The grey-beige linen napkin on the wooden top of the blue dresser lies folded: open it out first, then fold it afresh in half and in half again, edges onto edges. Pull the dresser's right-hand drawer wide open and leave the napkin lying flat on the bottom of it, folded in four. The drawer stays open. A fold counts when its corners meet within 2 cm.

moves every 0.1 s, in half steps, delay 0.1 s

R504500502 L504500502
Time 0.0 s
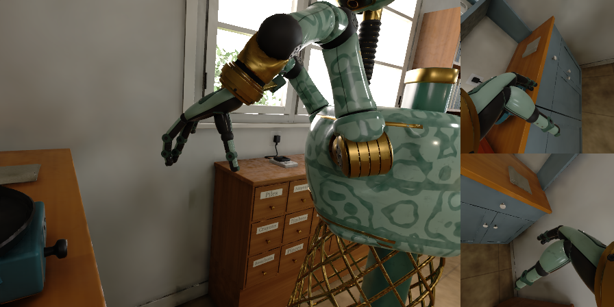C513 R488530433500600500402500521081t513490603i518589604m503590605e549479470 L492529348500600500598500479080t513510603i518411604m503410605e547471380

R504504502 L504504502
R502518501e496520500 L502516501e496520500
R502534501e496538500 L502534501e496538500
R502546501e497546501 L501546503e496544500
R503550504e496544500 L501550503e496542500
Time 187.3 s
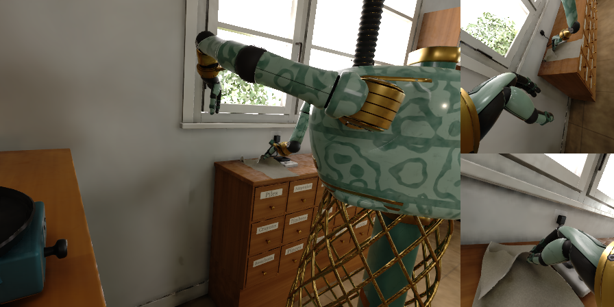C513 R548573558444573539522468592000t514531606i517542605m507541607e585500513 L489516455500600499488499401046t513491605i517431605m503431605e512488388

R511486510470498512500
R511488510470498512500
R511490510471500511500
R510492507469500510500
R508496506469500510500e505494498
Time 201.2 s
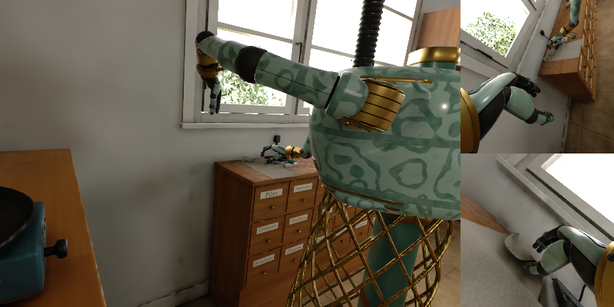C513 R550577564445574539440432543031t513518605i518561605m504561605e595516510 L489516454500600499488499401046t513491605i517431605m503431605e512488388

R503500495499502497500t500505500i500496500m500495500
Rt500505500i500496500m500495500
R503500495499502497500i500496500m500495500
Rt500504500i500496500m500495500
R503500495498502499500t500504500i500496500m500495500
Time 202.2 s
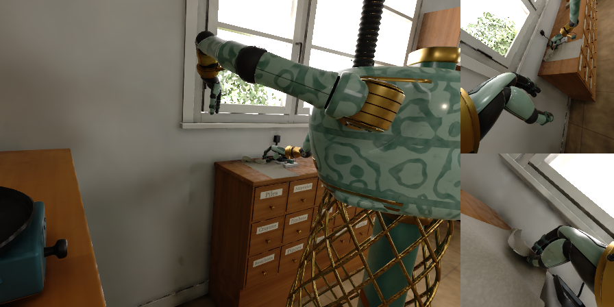C513 R550579564449577538438436546004t513531605i518550605m504546606e594514511 L489516454500600499488499401046t513491605i517431605m503431605e512488388

Rt500505500i500495500m500494500
Rt500506500i500495500m500494500
Rt500507499i500494500m500495499
Rt500505499i500493499
Rt500504498i500492498
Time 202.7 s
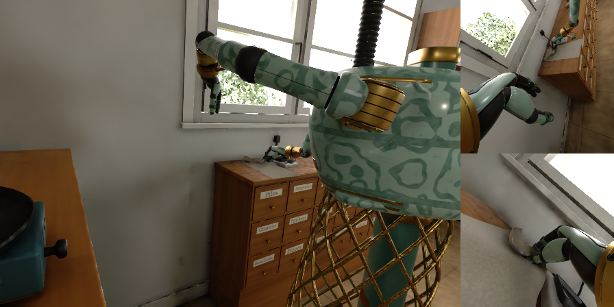C513 R550579564450578538438437547000t513533606i518547607m503542607e594513511 L489516454500600499488499401046t513491605i517431605m503431605e512488388

Rt500512497i499494498m500495497
Rt501519494i499491496m501493496
Rt502526492i498488495m501492496
Rt502526491i499486494m501490495
hold
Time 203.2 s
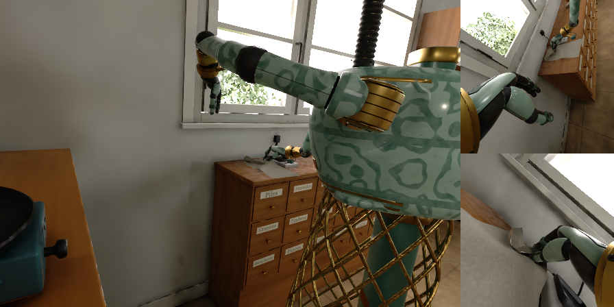C513 R550579564450577538438437547000t513534606i517545606m504543608e594513511 L489516454500600499488499401046t513491605i517431605m503431605e512488388

hold
Ri495488495
hold
hold
hold
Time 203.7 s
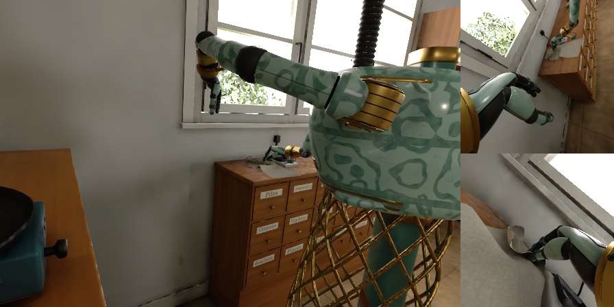C513 R550579564450578538438437547000t511535605i518545606m501542607e594513511 L489516454500600499488499401046t513491605i517431605m503431605e512488388

Ri499486494
hold
hold
hold
Ri495488495
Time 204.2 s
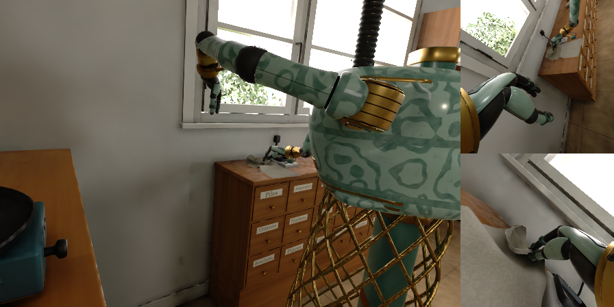C513 R550579564450578538438437547000t512536605i522544606m501542607e594513511 L489516455500600499488499401046t513491605i517431605m503431605e512488388

hold
hold
hold
hold
R499492497495510496500
R498486499491520491500
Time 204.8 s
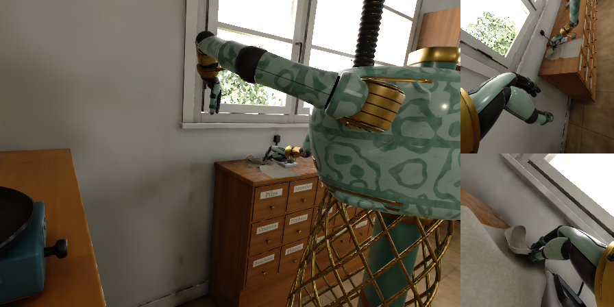C513 R550579564450578538439437548000t511536605i521544606m501542607e594513511 L489516455500600499488499401046t513491605i517431605m503431605e512488388

R499484502490524489500
R499484502490524489500
R499484502489524490500
R499486502489524490500
R499486502489524490500e476470500
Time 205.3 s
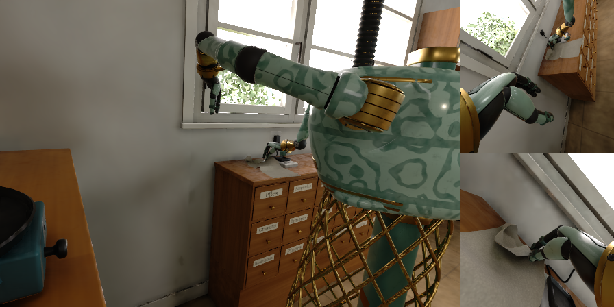C513 R550575565468586539447449568000t511536605i521544606m501542607e588501513 L489516454500600499488499401046t513491605i517431605m503431605e512488388

R499486502489522490500
R500488500491518491500
R500490500494514495500
R503494499497508496500
hold
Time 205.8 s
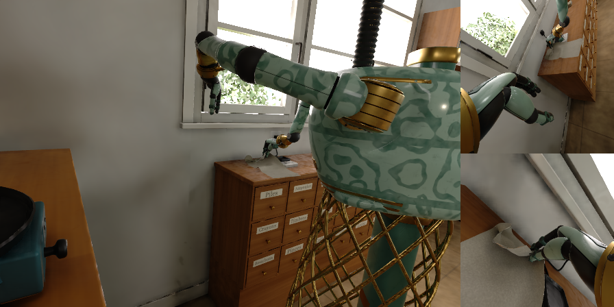C513 R550573566481591536456459580000t511536605i521545606m501542607e582494512 L489516454500600499488499401046t513491605i517431605m503431605e512488388

hold
hold
hold
hold
R503498499
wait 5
R503496499495512506500
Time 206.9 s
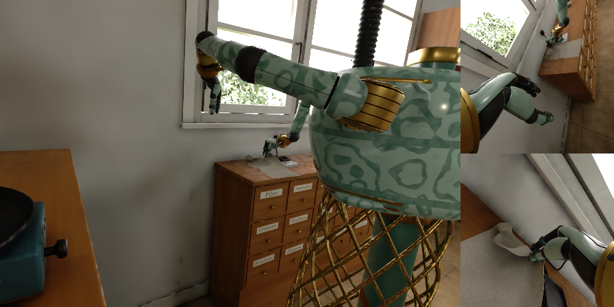C513 R550573567481591536456459580000t511536605i521545606m501542607e582493512 L489516455500600499488499401046t513491605i517431605m503431605e512488388

R501494503491524514500
R500492504491526515500
R502494505489526515500
R502496505489526515500
R503496504491526515500
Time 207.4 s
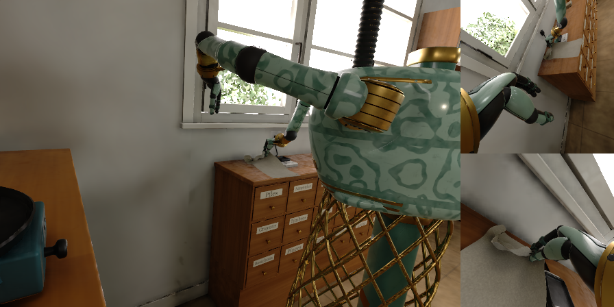C513 R550572568478592533477463590000t511536605i521545606m501542607e582493512 L489516454500600499488499401046t513491605i517431605m503431605e512488388

R505496504491526515500
R503496504491526515500
R503498504488524516500
R504498506486524516500
R504498506486524516500
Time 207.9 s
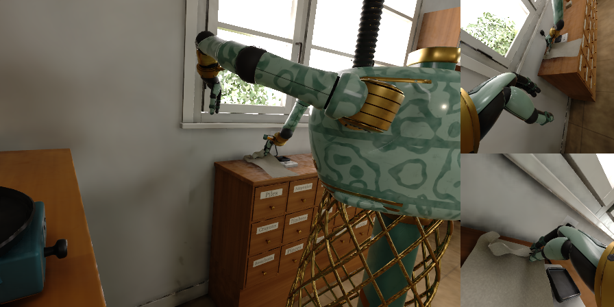C513 R550572570472591529505471596000t511536605i521545606m501542607e581493512 L489516455500600499488499401046t513491605i517431605m503431605e512488388

R505500504486524516500
R506502505486524516500
R506502505486522516500
R505502503487522514500
R505504503487522514500
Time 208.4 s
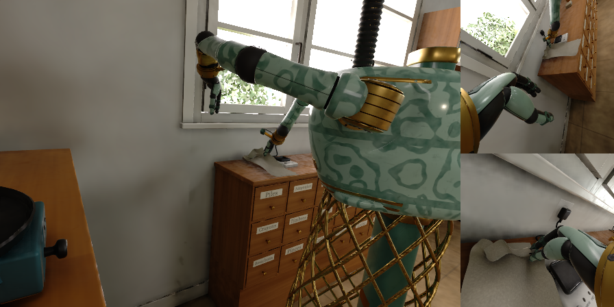C513 R550573572464590524531488594000t511537605i521545606m501542607e580494512 L489516455500600499488499401046t513491605i517431605m503431605e512488388

R505504503490520513500
R506502501493516510500
R505498498496508505500
hold
hold
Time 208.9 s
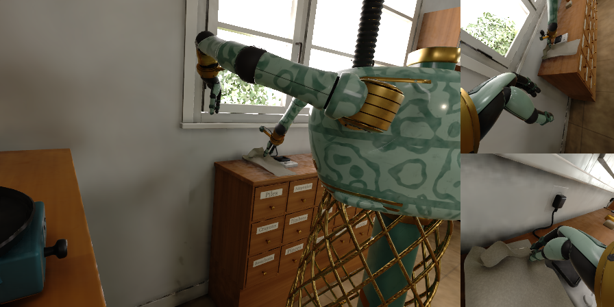C513 R550574574458588522546500589000t511537605i521545606m501542607e577495512 L489516455500600499488499401046t513491605i517431605m503431605e512488388

hold
hold
R505498494
R508496493
R507496494
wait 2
